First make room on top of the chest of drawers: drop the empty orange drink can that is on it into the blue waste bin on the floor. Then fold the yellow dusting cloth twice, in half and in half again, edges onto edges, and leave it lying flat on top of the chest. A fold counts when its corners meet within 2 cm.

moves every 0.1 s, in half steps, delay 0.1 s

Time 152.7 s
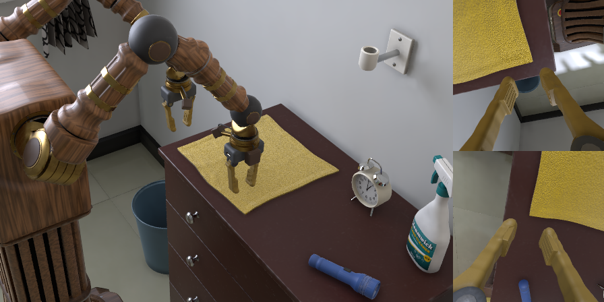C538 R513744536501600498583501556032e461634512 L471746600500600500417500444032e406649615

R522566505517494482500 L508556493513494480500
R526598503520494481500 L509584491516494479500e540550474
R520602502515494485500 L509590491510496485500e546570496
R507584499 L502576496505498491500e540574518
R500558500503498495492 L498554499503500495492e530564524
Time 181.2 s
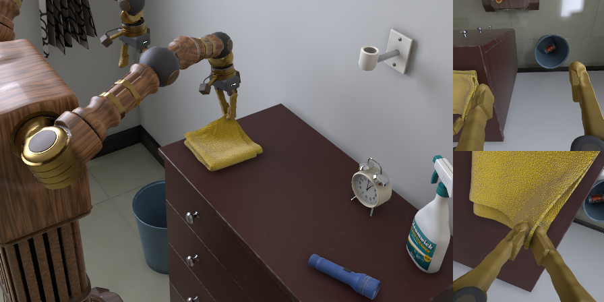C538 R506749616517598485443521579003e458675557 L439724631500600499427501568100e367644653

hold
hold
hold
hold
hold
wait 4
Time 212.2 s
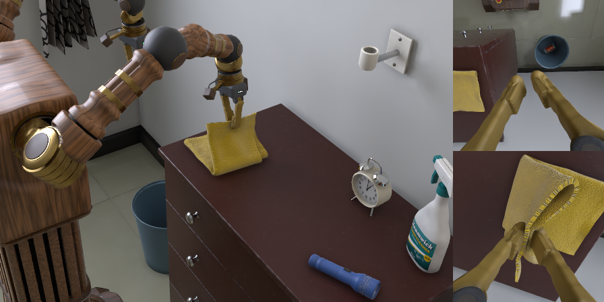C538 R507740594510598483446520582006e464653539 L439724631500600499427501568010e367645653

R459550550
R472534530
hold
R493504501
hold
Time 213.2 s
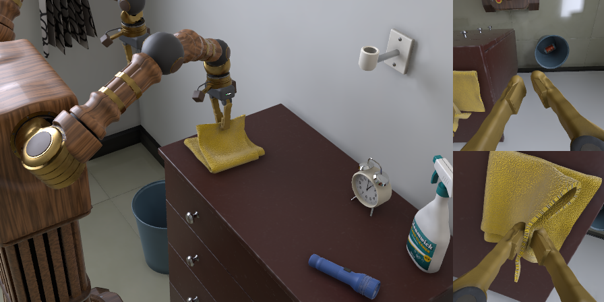C538 R501749602511598483446521582006e462661548 L439724631500600499427501568010e367645653

R488510505511500506500
R481524514520500513500
R475538520527500517500
R478544522529500518500
R482546520529500518500
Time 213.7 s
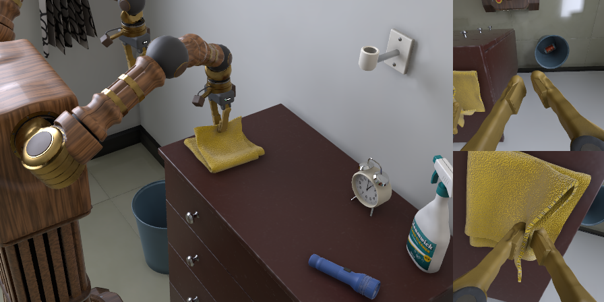C538 R499753605504600493445508583006e464662546 L439724631500600499427501568010e367645653

R487542516525500516520
R491528509519500511500
R494512503511500506500
hold
R495496497
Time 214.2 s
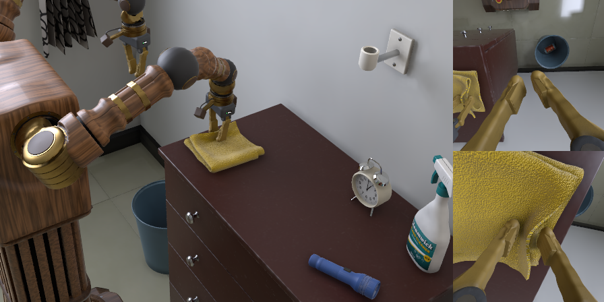C538 R497760609495600507446491583026e470666542 L439724631500600499427501568010e367645653

R492478502
R489458508498500499534
R490440515494500494500
R492432518487500491500
R496430523478500486500
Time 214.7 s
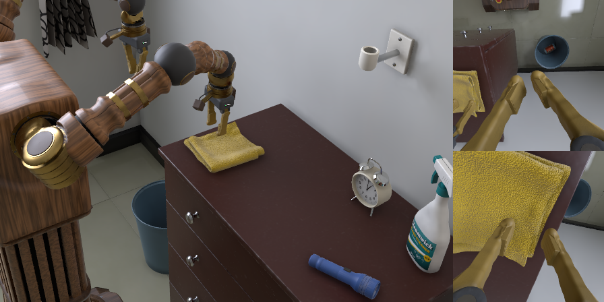C538 R496753610496600506446493584047e468664542 L439724631500600499427501568010e367645653

R498432524473500483500
R498452517478500486500
R496474507487500491500
hold
hold
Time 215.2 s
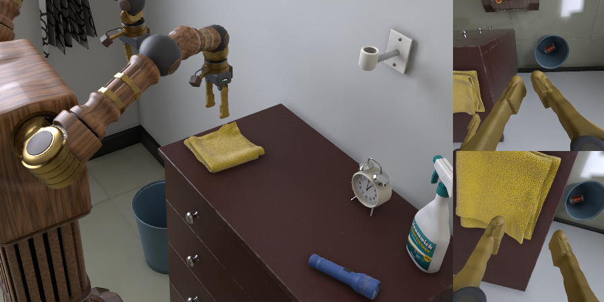C538 R497743615505599491446510583060e460664552 L439724631500600499427501568010e367645653

R495498493
hold
R510510494498500492516
R537532500494500478500
R554554502490502469500
R554562502491502467500
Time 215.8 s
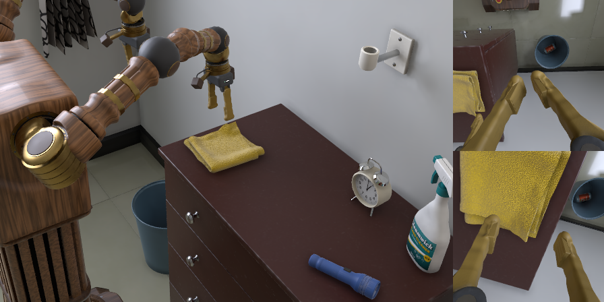C538 R502747616514598488447518583076e458670556 L439724631500600499427501568010e367645653

R539562496494502474500
R521558491
R510546485
R508528477498498499500
R510508478501498498500
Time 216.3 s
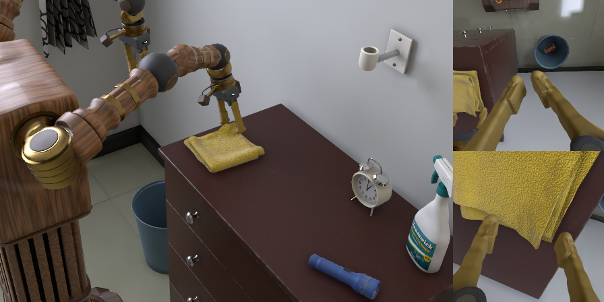C538 R509759616524596484450526583076e458681560 L439724631500600499427501568010e367645653

R513494484503500495500
R513486493508500490500
R513480501508500486500
R508474507509500484500
R501468514509502484500
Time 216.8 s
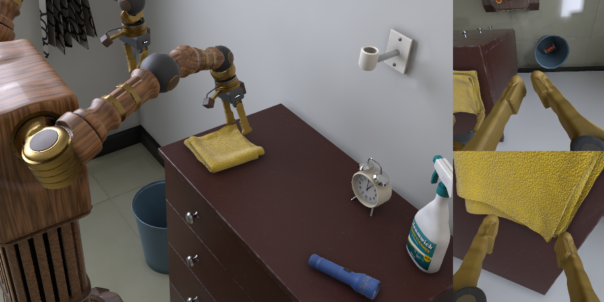C538 R514757617530595488452526584076e458679559 L439724631500600499427501568010e367645653

R488456514
R473444503500500500500
R456440489497498514500
R440446480498496529500
R428458474501496539500
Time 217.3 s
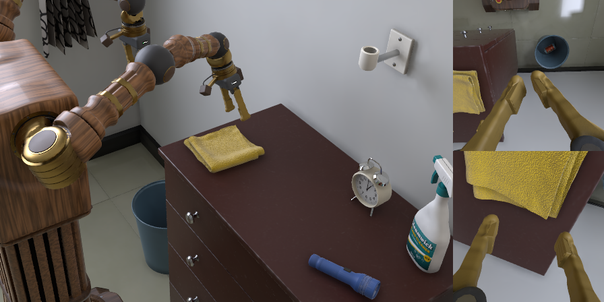C538 R509746620528595489451524584076e456673559 L439724631500600499427501568010e367645653

R423468469503496545500
R431476471502496538500e531522485
R452488476500496525500e523536495
hold
hold
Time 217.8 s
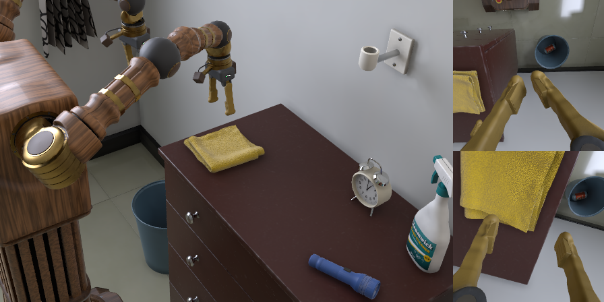C538 R499741617507599491446511583076e459667553 L439724631500600499427501568010e367645653

hold
hold
R490486465504500502524 L496498498501500498540
R485472437505500503500 L496498498501500498540
R481456407507500504500 L496498498500500500540
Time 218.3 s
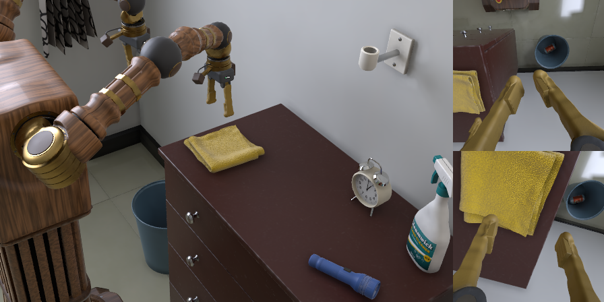C538 R498740613504600492445509583091e461661549 L439724631500600499427501568032e367645653

R475450392507498504500 L497498496500500500540
R473446387507498504500 L499498497500500500540
R473446384507498504500 L498498499500500500536
R474444383506500506500
R472444382506500506500e516460397
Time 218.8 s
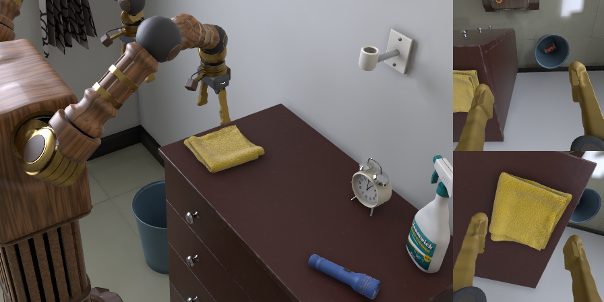C538 R493730590502600498444503583100e461640526 L439724631500600499427501568100e367645653

R476454402506500506500e517478416
R485470437
hold
hold
R498498499497500501500
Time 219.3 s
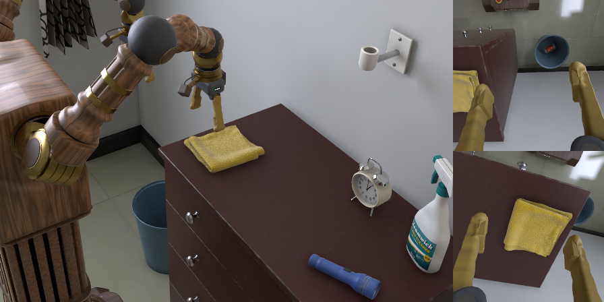C538 R490724578500600501444499583100e461634511 L439724631500600499427501568100e367645653

hold
hold
hold
hold
hold
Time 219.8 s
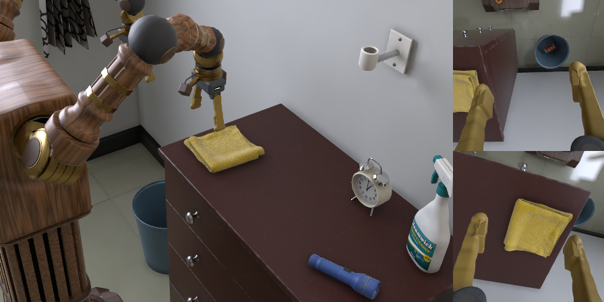C538 R490724578499600500444500583100e461634512 L439724631500600499427501568100e367645653

hold
hold
hold
hold
hold
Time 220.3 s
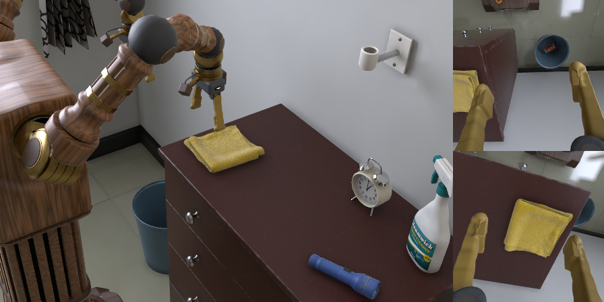C538 R490724578499600500444500583100e461634512 L439724631500600499427501568100e367645653

done
